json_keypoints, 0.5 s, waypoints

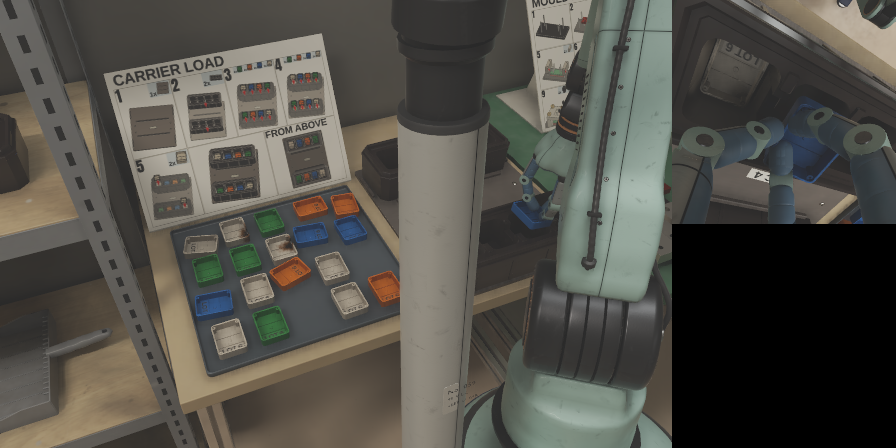R 299 -230 92, 0 14 -99, 1 99 14, 8, tips 0 -9 145, 13 4 147, -13 5 147. Base. Camera -282 371 744, 70 -26 -67, -37 -93 -2
{"arm": {"points": [298.4, -246.1, 210.7, 298.7, -243.8, 90.0, 299.1, -215.9, 93.8], "thumb": [0.0, -8.8, 145.1], "index": [12.9, 4.1, 146.7], "middle": [-13.0, 4.7, 146.5]}, "base": [0.0, 0.0, 0.000]}

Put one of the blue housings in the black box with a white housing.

{"arm": {"points": [296.6, -244.4, 185.9, 296.8, -238.0, 65.7, 297.1, -218.2, 68.4], "thumb": [0.0, 1.3, 139.8], "index": [-6.2, -3.9, 135.7], "middle": [5.9, -3.3, 135.5]}}
